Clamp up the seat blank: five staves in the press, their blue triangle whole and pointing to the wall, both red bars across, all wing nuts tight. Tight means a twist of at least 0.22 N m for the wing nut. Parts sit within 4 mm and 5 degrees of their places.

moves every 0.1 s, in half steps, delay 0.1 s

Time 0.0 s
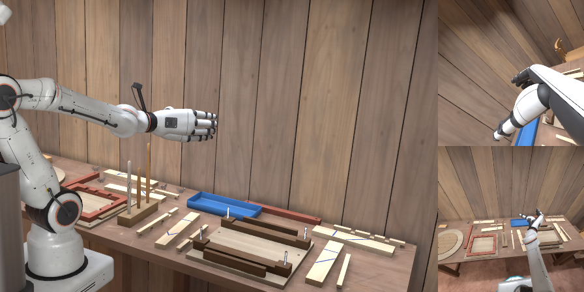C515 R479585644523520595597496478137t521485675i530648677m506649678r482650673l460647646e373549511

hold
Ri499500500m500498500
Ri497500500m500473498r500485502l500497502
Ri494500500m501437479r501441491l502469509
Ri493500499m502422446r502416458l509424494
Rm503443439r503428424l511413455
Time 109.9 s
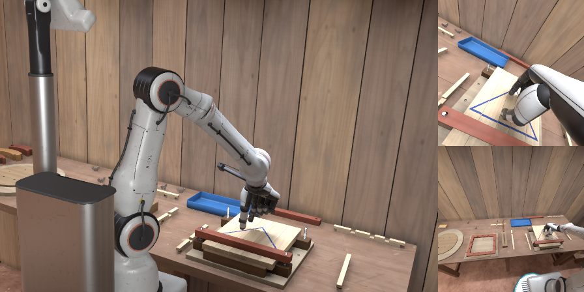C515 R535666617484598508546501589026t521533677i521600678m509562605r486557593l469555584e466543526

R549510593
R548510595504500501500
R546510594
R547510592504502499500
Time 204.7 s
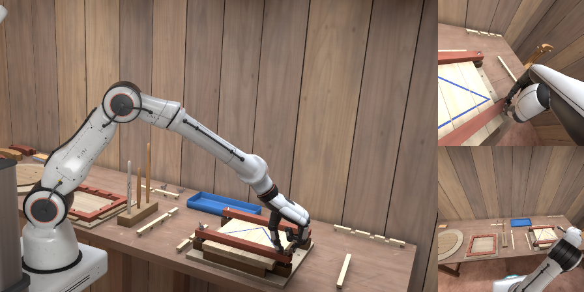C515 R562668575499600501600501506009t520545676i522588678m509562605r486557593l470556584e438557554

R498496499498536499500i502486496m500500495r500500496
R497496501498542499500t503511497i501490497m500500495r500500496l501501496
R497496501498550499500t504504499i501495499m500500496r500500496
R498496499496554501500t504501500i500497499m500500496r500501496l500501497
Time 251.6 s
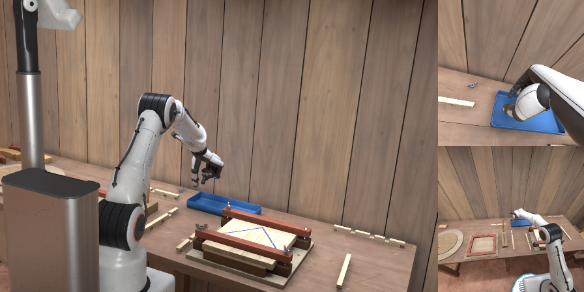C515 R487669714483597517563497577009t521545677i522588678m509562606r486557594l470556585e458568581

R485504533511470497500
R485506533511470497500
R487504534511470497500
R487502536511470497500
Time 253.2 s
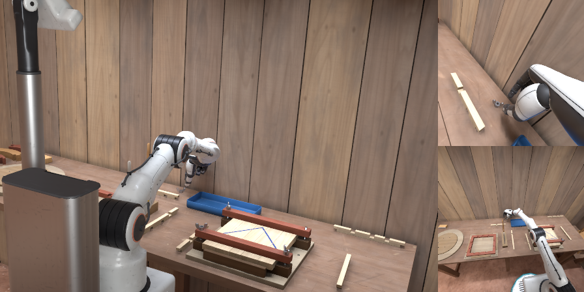C515 R472680745477594525491473596009t521545677i522588678m509562606r486557594l470556585e467604601

hold
hold
R503496499
hold
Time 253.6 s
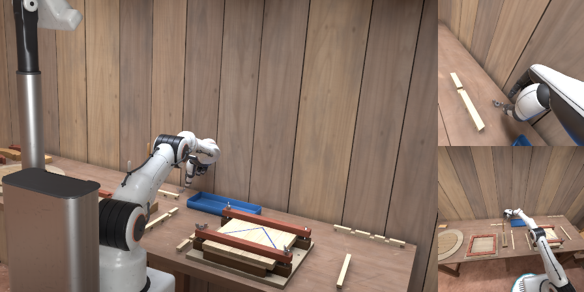C515 R472680745477594525492472596009t521545677i522588678m509562606r486557594l470556585e467604601

hold
hold
R494504505506490502500
R488514511510482501500
R489532509510484501500
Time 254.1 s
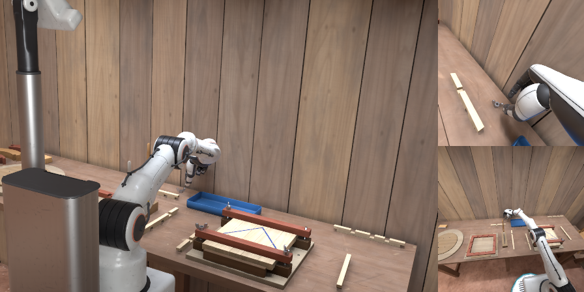C515 R471681746475593526487470594009t521545677i522588678m509562606r486557594l470556585e468610602

R492538504508492502500
R498536499503496503500
R501528498
R499516497
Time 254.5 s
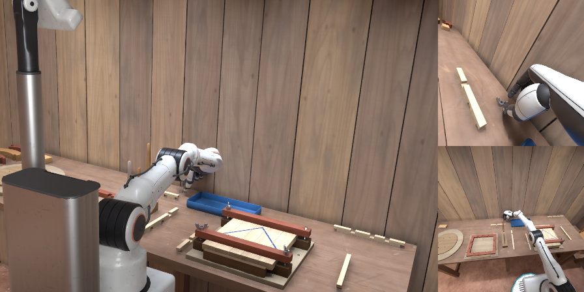C515 R470689748473592528481466592009t521545677i522588678m509562606r486557594l470556585e469618604

R499504497
hold
Rt500498500
hold
R499506496
R497510495
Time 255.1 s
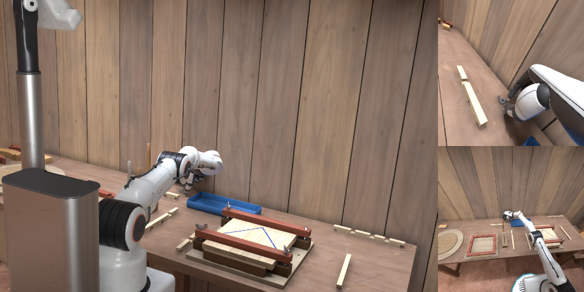C515 R470690748473592528481466592008t522546676i522588678m509562606r486557594l470556585e469619604

Rt499497501
hold
Rt499495501
hold
Rt500499501i500497500
R499508496t500502501i500495500
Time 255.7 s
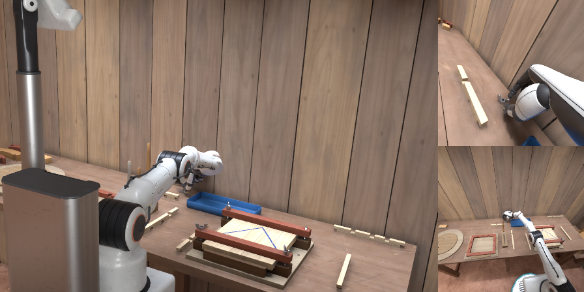C515 R470690747473592528481466592007t521547676i522588678m509562606r486557594l470556585e469618604

Ri500495500
Rt500503500i501494500
Rt500503500i501495500
Ri501494500
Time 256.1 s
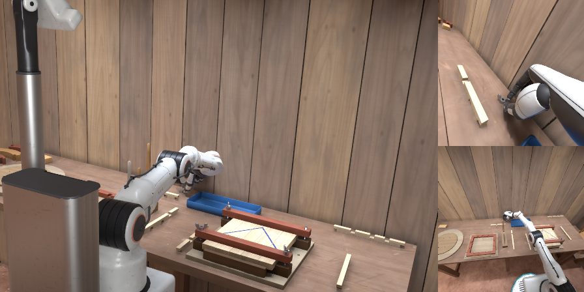C515 R470690747473592528481466592000t522551676i522583678m509562606r486557594l470556585e469618604

Rt499502501i500494500
Rt499502501i500494500
Rt499500500i500496499
Rt500507497i502490496m500500496r500500497l500500497
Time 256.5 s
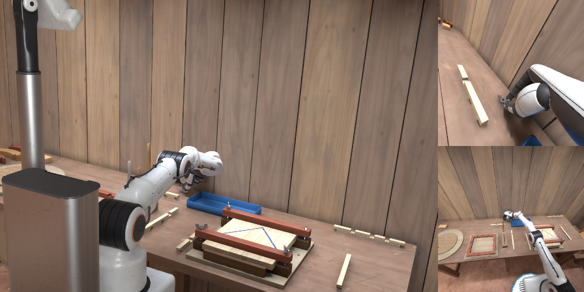C515 R470690747473592528481466592000t522555677i523578679m509562606r486557594l470556585e469618604

Rt501514494i503484492m500499495r500500496l501500496
Rt502518493i503485493r500500496l501501496
Rt501522493i503483493m500500495r500500496l501501496
R499498497t501519494i503480493m500500495r500500496l501501496
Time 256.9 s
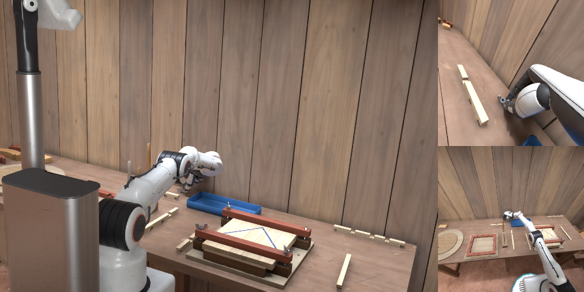C515 R470691747473592528481466592000t522556675i523575678m509561601r486557590l470556581e469618604

R499480497t501517495r500500496
R497460497t501514496i503481494m500500496r500501496l500501497
R499440497t502513496i503484494m500500496r500501496l500501497
R499438496t502508498i502490497m500500496r499501496l500501497
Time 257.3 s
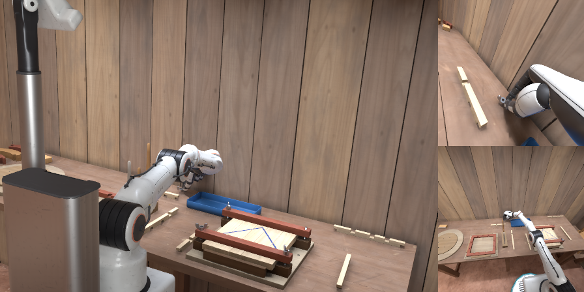C515 R469686747472592528482466592000t521556676i523575679m509562595r486557585l470558576e468613603

R501460496t502511497i502489496m500500496r499501496l500501497
R499486496t501509497i501490497m500501497
Rt501510497i501489496r500502498l500501498
Rt501509497i501490496m500502498
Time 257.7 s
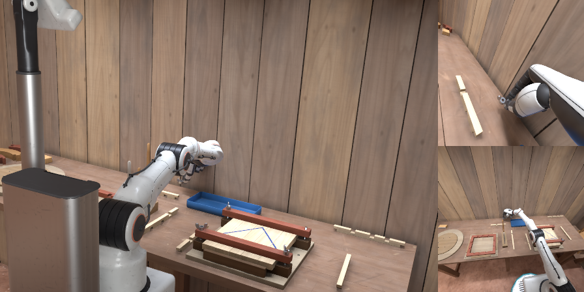C515 R469679747473592528481466592000t522556676i523576679m509562590r486558581l469559573e468611602

R506496495500502500500r500502499
R528494486500508500500i502490497r499502499
R554488475498514499500
R578482466498520499500i502488496
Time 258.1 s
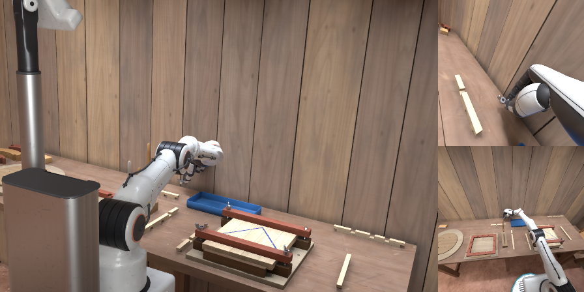C515 R473679746474592529485466593000t522556676i523576679m509564589r486560580l469559572e470605600

R593484458496524499500t502511496i502486495
R598486453494526498500t502513496i502485495
R598486455494528498500t503516495i503484494
R597484457494530498500t502517494i503482493
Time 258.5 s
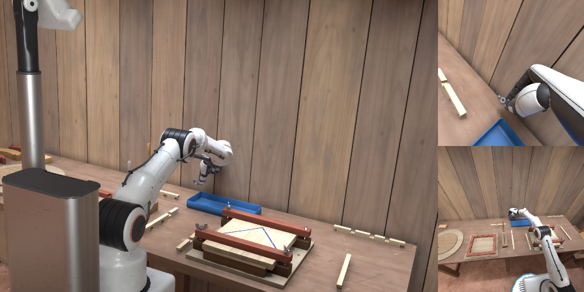C515 R491676739479593531500468595000t522556676i523575679m509564589r485561579l469559572e473596596

R597482459494532498500t503519493i504480492
R592482460492532498500
R592484460492532498500
R591484455494534498500
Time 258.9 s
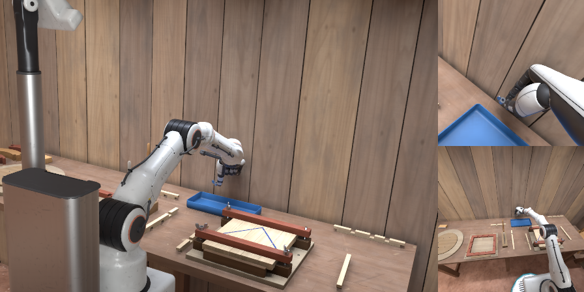C515 R515673729487594531525473593000t522557676i525575679m509564589r485561579l469559572e477587589

R588486452494534498500
R584486446492534498500
R583486442492534500500
R575484435494534500500
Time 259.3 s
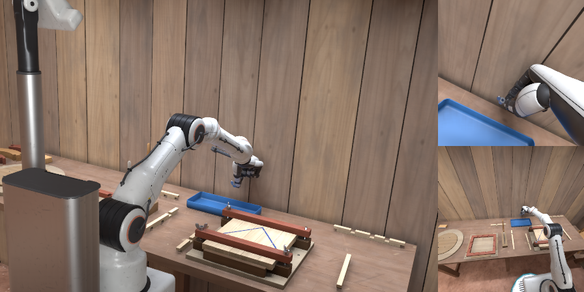C515 R533670720494595530546476586000t522557676i526575679m509564589r485561579l469559572e479582585

R564486430494532500500
R557486425494532500500
R552488426494530500500
R550488421494532500500
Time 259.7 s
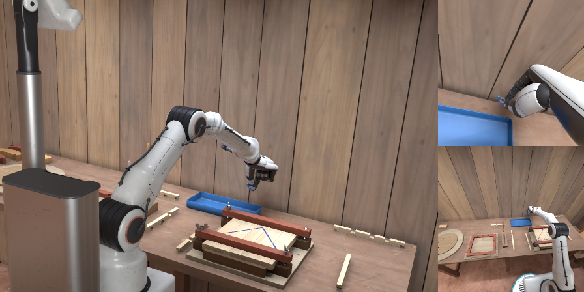C515 R549668704500596527568480570000t522557676i526575679m509564589r485561579l469559572e479573577

R543490415493532502500
R539488407493534502500t503518493i501480492
R539490403493534502500
R540490399493536502500
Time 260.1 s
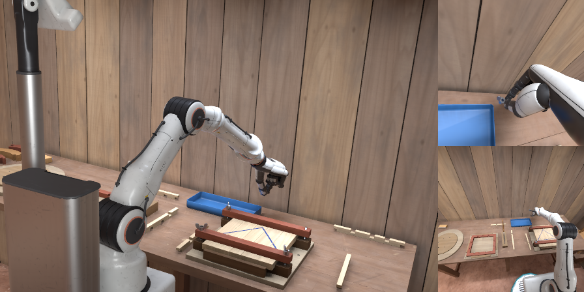C515 R559666684504597524584484552000t522556676i524575679m509564589r485561579l469559572e478565569

R537490401492534504500
R539490401492534504500
R540492399494534505500
R539492403494532505500
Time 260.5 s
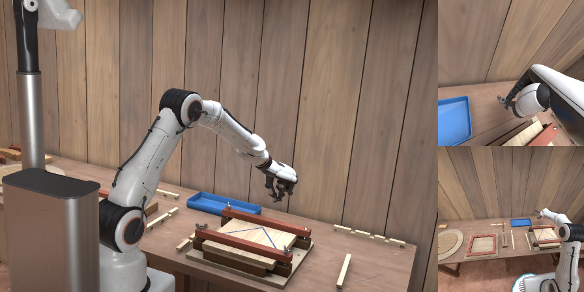C515 R568664662506598520595488529000t522556676i523575679m509564589r485561579l469559572e477559561

R539492403495532503500
R537490402495532503500
R537490402494530505500
R540488399496528505500t504519494i503481493
